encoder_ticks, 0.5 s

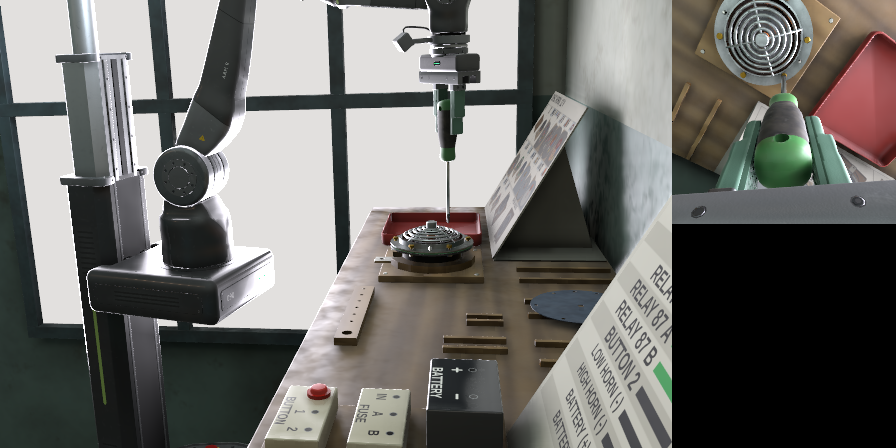R joints -8 29 67 0 84 137, 581 8 238, 0 0 -100, -77 64 0, 31. Torso joints 424. Base. Camera 893 -1253 378, -38 90 -23, 92 38 -4
1958,2373,2809,2051,3008,3611,31,424,0,0,2048

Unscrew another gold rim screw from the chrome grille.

1958,2370,2812,2050,3010,3935,21,424,0,0,2048
